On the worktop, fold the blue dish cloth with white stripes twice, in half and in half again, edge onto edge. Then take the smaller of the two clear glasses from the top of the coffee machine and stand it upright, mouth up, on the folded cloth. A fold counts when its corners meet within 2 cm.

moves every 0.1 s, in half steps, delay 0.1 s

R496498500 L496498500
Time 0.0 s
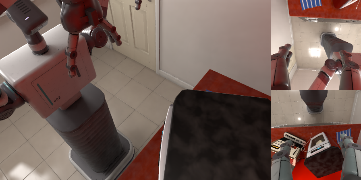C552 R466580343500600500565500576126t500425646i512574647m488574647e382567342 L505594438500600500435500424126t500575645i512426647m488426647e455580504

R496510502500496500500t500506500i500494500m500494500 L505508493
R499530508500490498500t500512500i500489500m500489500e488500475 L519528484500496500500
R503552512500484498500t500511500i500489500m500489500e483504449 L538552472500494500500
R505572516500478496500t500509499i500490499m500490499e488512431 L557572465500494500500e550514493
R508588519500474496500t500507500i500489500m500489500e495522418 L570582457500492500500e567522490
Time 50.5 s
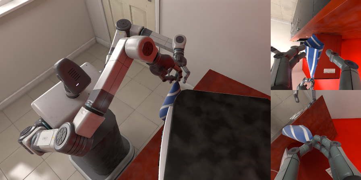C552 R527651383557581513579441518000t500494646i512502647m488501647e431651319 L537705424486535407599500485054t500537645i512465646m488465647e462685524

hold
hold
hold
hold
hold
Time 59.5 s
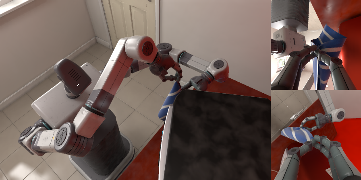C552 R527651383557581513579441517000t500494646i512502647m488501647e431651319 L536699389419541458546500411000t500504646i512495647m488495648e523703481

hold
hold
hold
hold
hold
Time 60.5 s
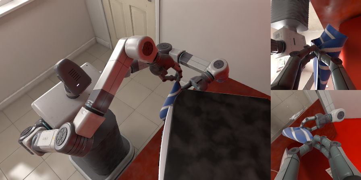C552 R527651383557581513579441517000t500494646i512502647m488501647e431651319 L536699389419541458546500411000t500504646i512494647m488495648e523703481

hold
hold
hold
hold
hold
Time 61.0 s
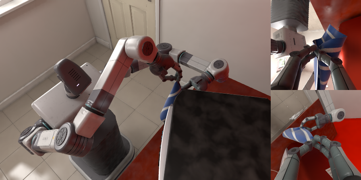C552 R527651383557581513579441517000t500494646i512502647m488501647e431651319 L536699389419541458546500411000t500504646i512494647m488495648e523703481

hold
hold
hold
hold
hold
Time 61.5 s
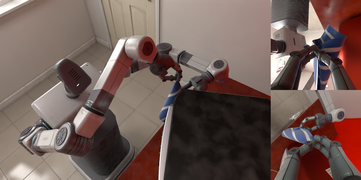C552 R527651383557581513579441517000t500494646i512502647m488501647e431651319 L536699389419541458546500411000t500504646i512494647m488495648e523703481

hold
hold
hold
hold
hold
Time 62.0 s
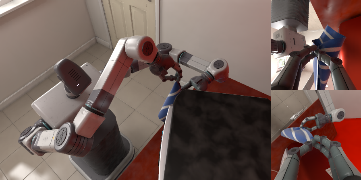C552 R527651383557581513579441517000t500494646i512502647m488501647e431651319 L536699389419541458546500411000t500504646i512494647m488495648e523703481

hold
hold
hold
hold
hold
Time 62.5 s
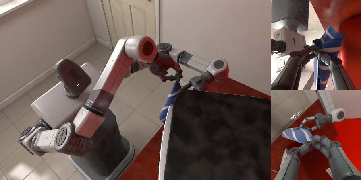C552 R527651383557581513579441517000t500494646i512502647m488501647e431651319 L536699389419541458546500411000t500504646i512494647m488495648e523703481

hold
hold
hold
hold
hold
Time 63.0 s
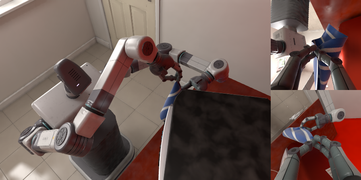C552 R527651383557581513579441517000t500494646i512502647m488501647e431651319 L536699389419541458546500411000t500504646i512494647m488495648e523703481

hold
hold
hold
hold
hold
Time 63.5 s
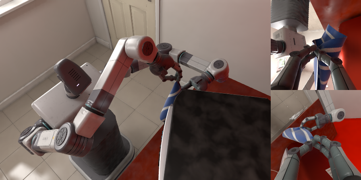C552 R527651383557581513579441517000t500494646i512502647m488501647e431651319 L536699389419541458546500411000t500504646i512494647m488495648e523703481

hold
hold
hold
hold
hold
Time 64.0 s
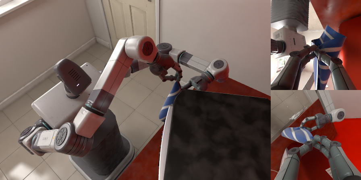C552 R527651383557581513579441517000t500494646i512502647m488501647e431651319 L536699389419541458546500411000t500504646i512494647m488495648e523703481

hold
hold
hold
hold
hold
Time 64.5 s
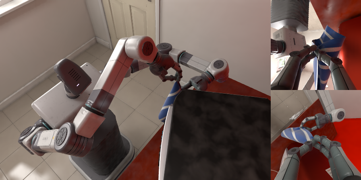C552 R527651383557581513579441517000t500494646i512502647m488501647e431651319 L536699389419541458546500411000t500504646i512494647m488495648e523703481

hold
hold
hold
hold
hold
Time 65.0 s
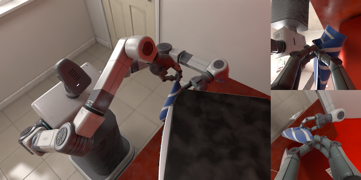C552 R527651383557581513579441517000t500494646i512502647m488501647e431651319 L536699389419541458546500411000t500504646i512494647m488495648e523703481

hold
hold
hold
hold
hold
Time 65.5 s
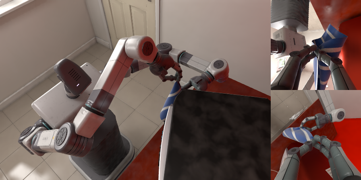C552 R527651383557581513579441517000t500494646i512502647m488501647e431651319 L536699389419541458546500411000t500504646i512494647m488495648e523703481

hold
hold
hold
hold
hold
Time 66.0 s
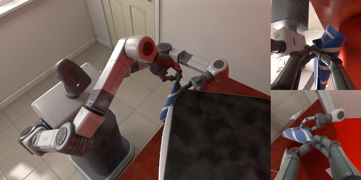C552 R527651383557581513579441517000t500494646i512502647m488501647e431651319 L536699389419541458546500411000t500504646i512494647m488495648e523703481

hold
hold
hold
hold
hold
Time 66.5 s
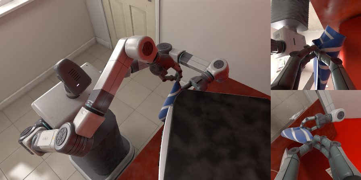C552 R527651383557581513579441517000t500494646i512502647m488501647e431651319 L536699389419541458546500411000t500504646i512494647m488495648e523703481

hold
hold
hold
R498504498506502499500 L507494513501496494500
R500510498512506501500 L521490528505494488500
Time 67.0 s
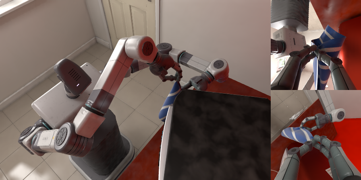C552 R527651383557581514579441517000t500494646i512502647m488501647e431651319 L536699390419541458546500411000t500504646i512494647m488495648e523703481

R500514498516508503500 L530484537507492483500
R498516498516510503500 L532482539508492481500
R498520498520512502500 L534476543508490477500
R500524498524512502500 L536472545510488475500
R502530498526514504500e505530471 L539466551511486471500
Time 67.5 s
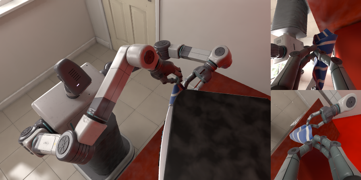C552 R528656383557579521581441501000t500494646i512502647m488501647e432655314 L546695400431556455553497415000t500504646i512494647m488495648e522700484

R504534498528516503500e503532470 L541462552513484469500e495472507
R504532502528516503500 L538460547511484469500e495462509
R504528502526514504500 L534460537511486471500e495456507
R504526502526514504500 L529460531512488473500e495456507
R506528499528514501500 L525450528511486471500
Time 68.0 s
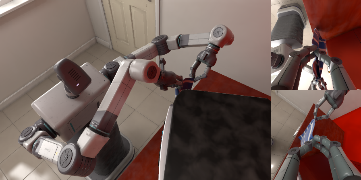C552 R530665384558575532581447476000t500494646i512502647m488501647e432663306 L557687411454576454562491422000t500504646i512495647m488494648e520692487

R506534501528516503500 L520440526511484467500
R508536503530518503500 L516432519513482465500
R509540505537520505500 L507420511516480458500e484438501
R509542505541522504500 L498416500518478456500e486440497
R509544505541522504500 L487412487518478452500e489444491
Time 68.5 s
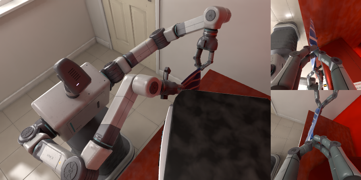C552 R533675385562565543577461449000t500494646i512502647m488501647e433674299 L563671417487591460569479431000t500504646i512495647m488494648e517681488

R507542507538520503500 L478424474516480456500e495454484
R509542507536520503500 L471440465514480461500e498464482
R509534505532518503500 L466452461513482465500e504472478
R507530507528516503500 L464464459511484469500
R505526506524514504500 L466474461510488475500
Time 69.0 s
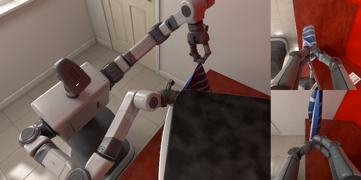C552 R536686387569552550566484427000t500494646i512502647m488501647e432689293 L558655409528592474570462439000t500504646i512495647m488494648e515669484

R504522504520512502500 L469480465505494486500
R504520504518510502500 L471484469502498496500
R504520504516508501500 L473490472
R502514502514506501500 L476494478
R500506500 L485496487
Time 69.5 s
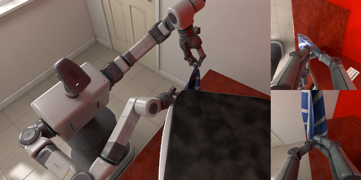C552 R538692388573545552559499419000t500494646i512502647m488501647e433699293 L552652401537591478569458441000t500504646i512495647m488494648e516664480

L491494495
hold
R496498500
hold
hold
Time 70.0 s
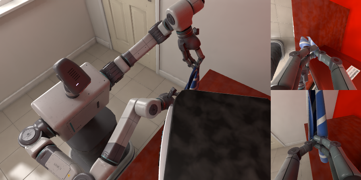C552 R539692388573544553558500419000t500494646i512502647m488501647e433701293 L550652400536591478569458441000t500504646i512495647m488494648e516664479

hold
Rt500526484i500479488m500480488
Rt500514491i500490494m500491493
Rt500494498i500510499m500511498
Rt500480500i500518500m500521500
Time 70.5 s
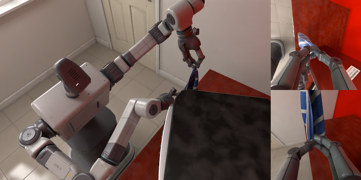C552 R539692388573544553558500419000t500493645i512503646m488502647e433701293 L551652400536591478569458441000t500504646i512495647m488494648e516664479

Rt500478501i500523500m500522500
Rt500481501i500518501m500518501
Rt500493500i500509500m500508500
Rt500499500
R494498499t500502500
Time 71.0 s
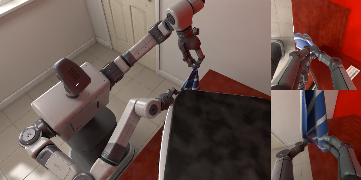C552 R539693388573544553558500419038t500471645i512526646m488526647e433701293 L551652400536591478569458441000t500504646i512495647m488494648e516664479

R484502495
R471508493
R467514491t500501500e484512479
R469520491e484514479
R475528490e484520481
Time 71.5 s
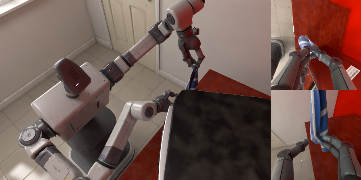C552 R534695386573544552558500419036t500473645i512526646m488526646e430703290 L550652400536591478569458441000t500504646i512495647m488494648e516664479

R479530492
R486516495
R492502501
hold
R498498500
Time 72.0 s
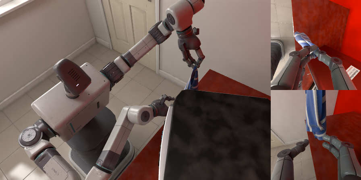C552 R530700385573544553558500419036t500473645i512526646m488526646e427707287 L550652400536591478569458441000t500504646i512495647m488494648e516664479

hold
hold
hold
hold
hold
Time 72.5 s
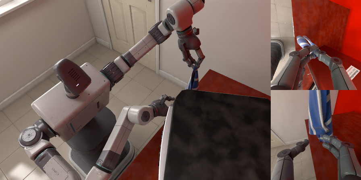C552 R531701385573544553558500419036t500473645i512526646m488526646e427707287 L551652400536591478569458441000t500504646i512495647m488494648e516664479

hold
hold
hold
hold
hold
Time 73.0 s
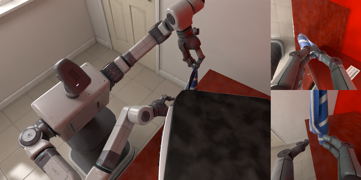C552 R531700385573544553558500419036t500473645i512526646m488526646e427707287 L551652400536591478569458441000t500504646i512495647m488494648e516664479

hold
hold
hold
hold
hold
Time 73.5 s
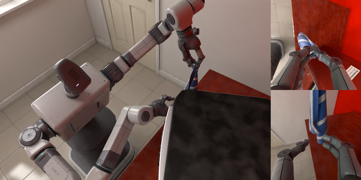C552 R531700385573544553558500419036t500473645i512526646m488526646e427707287 L551652400536591478569458441000t500504646i512495647m488494648e516664479

hold
hold
hold
hold
hold
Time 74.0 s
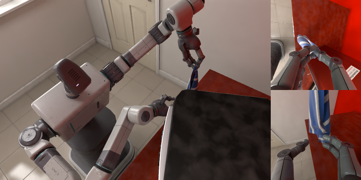C552 R531700385573544553558500419036t500473645i512526646m488526646e427707287 L551652400536591478569458441000t500504646i512495647m488494648e516664479

hold
hold
hold
hold
hold
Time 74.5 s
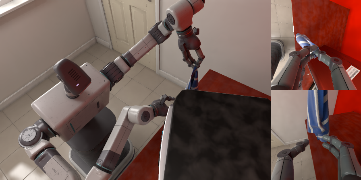C552 R531700385573544553558500419036t500473645i512526646m488526646e427707287 L551652400536591478569458441000t500504646i512495647m488494648e516664479

hold
hold
hold
hold
hold
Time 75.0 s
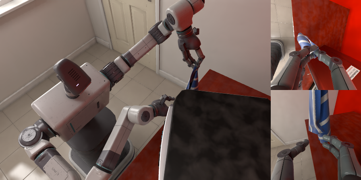C552 R531700385573544553558500419036t500473645i512526646m488526646e427707287 L551652400536591478569458441000t500504646i512495647m488494648e516664479

hold
hold
hold
hold
hold
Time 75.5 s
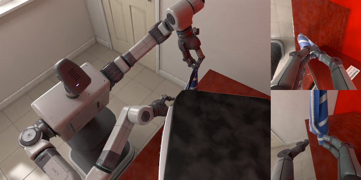C552 R531700385573544553558500419036t500473645i512526646m488526646e427707287 L551652400536591478569458441000t500504646i512495647m488494648e516664479

hold
hold
hold
hold
hold
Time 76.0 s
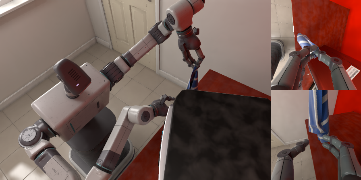C552 R531700385573544553558500419036t500473645i512526646m488526646e427707287 L551652400536591478569458441000t500504646i512495647m488494648e516664479

hold
hold
hold
hold
hold
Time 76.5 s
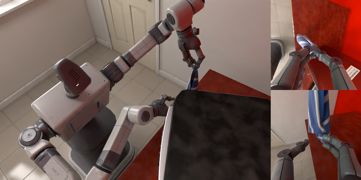C552 R531700385573544553558500419036t500473645i512526646m488526646e427707287 L551652400536591478569458441000t500504646i512495647m488494648e516664479

hold
hold
hold
hold
hold
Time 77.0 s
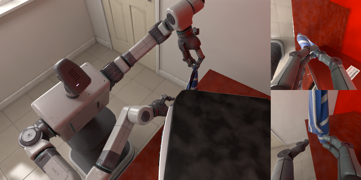C552 R531700385573544553558500419036t500473645i512526646m488526646e427707287 L551652400536591478569458441000t500504646i512495647m488494648e516664479

hold
hold
hold
hold
hold
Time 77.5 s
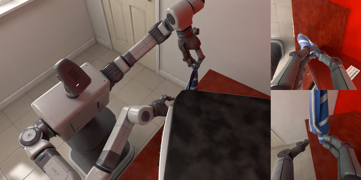C552 R531700385573544553558500419036t500473645i512526646m488526646e427707287 L551652400536591478569458441000t500504646i512495647m488494648e516664479

hold
hold
hold
hold
hold
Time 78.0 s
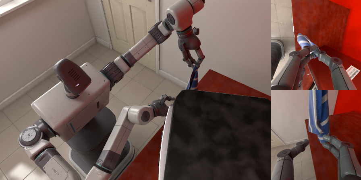C552 R531700385573544553558500419036t500473645i512526646m488526646e427707287 L551652400536591478569458441000t500504646i512495647m488494648e516664479

hold
hold
hold
hold
hold
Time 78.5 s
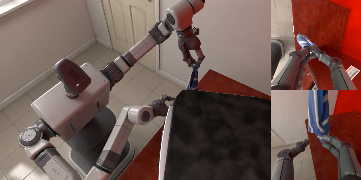C552 R531700385573544553558500419036t500473645i512526646m488526646e427707287 L551652400536591478569458441000t500504646i512495647m488494648e516664479

hold
hold
hold
hold
hold
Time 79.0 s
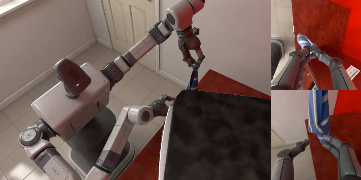C552 R531700385573544553558500419036t500473645i512526646m488526646e427707287 L551652400536591478569458441000t500504646i512495647m488494648e516664479

hold
hold
hold
hold
hold
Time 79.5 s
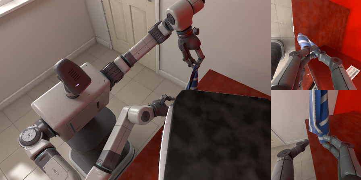C552 R531700385573544553558500419036t500473645i512526646m488526646e427707287 L551652400536591478569458441000t500504646i512495647m488494648e516664479

hold
hold
hold
hold
hold
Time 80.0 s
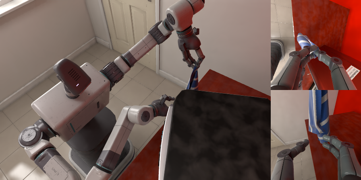C552 R531700385573544553558500419036t500473645i512526646m488526646e427707287 L551652400536591478569458441000t500504646i512495647m488494648e516664479

hold
hold
hold
hold
hold
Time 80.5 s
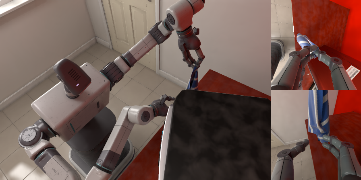C552 R531700385573544553558500419036t500473645i512526646m488526646e427707287 L551652400536591478569458441000t500504646i512495647m488494648e516664479

hold
hold
hold
hold
hold
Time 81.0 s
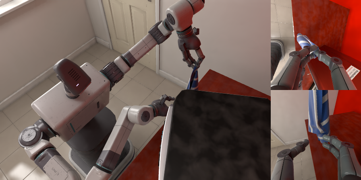C552 R531700385573544553558500419036t500473645i512526646m488526646e427707287 L551652400536591478569458441000t500504646i512495647m488494648e516664479

hold
hold
hold
hold
hold
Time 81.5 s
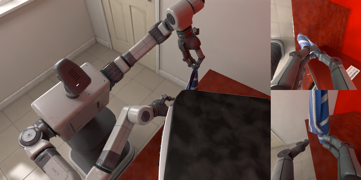C552 R531700385573544553558500419036t500473645i512526646m488526646e427707287 L551652400536591478569458441000t500504646i512495647m488494648e516664479

hold
hold
L498496500500508500500
L500496500500518500500
L500496500500526500500
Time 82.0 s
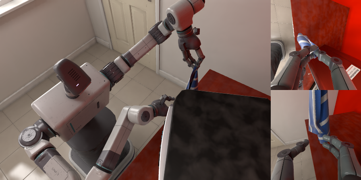C552 R531700385573544553558500419036t500473645i512526646m488526646e427707287 L551652400535591477567458438000t500504646i512495647m488494648e516664479

L500496500500534500500e501506506
L502496500500538498500
L502494500500540498500
L502496498500540500500
L503498494500540500500
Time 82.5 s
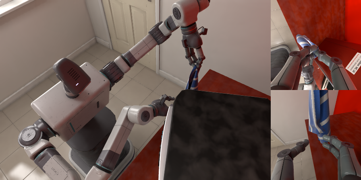C552 R530700385573544553558500419036t500473645i512526646m488526646e427707287 L552651400527590467544458420000t500504646i512495647m488494648e517666480

L504498496500540500500
L504496498500540500500
L502494498500540500500
L502494498500540500500
L504496498500540500500
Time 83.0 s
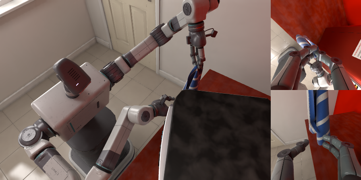C552 R531700385573544553558500419036t500473645i512526646m488526646e427707287 L553651399512591460512458410000t500503646i512495647m488494648e518668479

L506498497498540500500
L506498497500540500500
L504496498500540500500e504490482
L502496496500540498500
L502496496500540498500e501486484
